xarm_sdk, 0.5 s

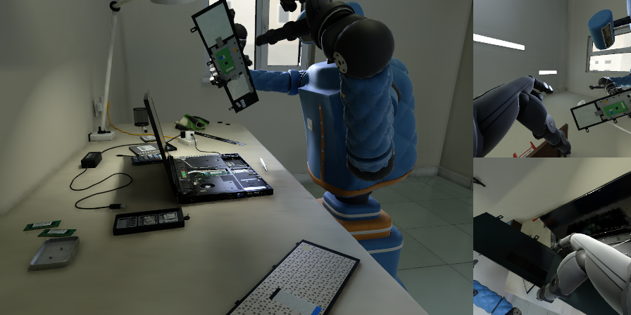R 512 191 329, -30 89 -35, 85 9 -52, 73, tips 17 1 124, 28 96 126, 6 85 124, -14 43 57. L 482 479 437, 62 -79 -2, 46 38 -80, 70, tips 16 13 122, 29 -104 124, 6 -44 75, -13 -41 66. Camera 651 1072 350, -16 -94 -29, -99 16 0
right.set_servo_cartesian([512.0, 191.2, 329.1, -123.9, -51.4, 46.6])
right.set_gripper_position(646)
right.move_thumb(16.6, 1.0, 123.7)
right.move_index(28.1, 96.3, 125.6)
right.move_middle(5.6, 84.5, 124.1)
right.move_ring(-13.6, 43.1, 56.5)
left.set_servo_cartesian([482.3, 479.1, 437.2, -91.7, 36.6, -142.8])
left.set_gripper_position(620)
left.move_thumb(16.4, 12.6, 121.9)
left.move_index(28.9, -104.3, 124.1)
left.move_middle(5.6, -43.6, 74.7)
left.move_ring(-13.1, -40.5, 66.3)

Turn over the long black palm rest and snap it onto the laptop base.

right.set_servo_cartesian([497.9, 159.5, 266.5, -153.8, -46.3, 72.4])
right.set_gripper_position(515)
right.move_thumb(17.6, 15.0, 124.2)
right.move_index(28.2, 89.7, 126.7)
right.move_middle(5.6, 79.0, 123.9)
right.move_ring(-13.5, 43.2, 56.5)
left.set_servo_cartesian([479.1, 488.3, 437.8, -91.9, 36.5, -141.3])
left.set_gripper_position(615)
left.move_thumb(16.6, 12.0, 122.1)
left.move_index(28.9, -105.7, 124.0)
left.move_middle(5.6, -43.7, 74.8)
left.move_ring(-13.4, -40.6, 65.6)
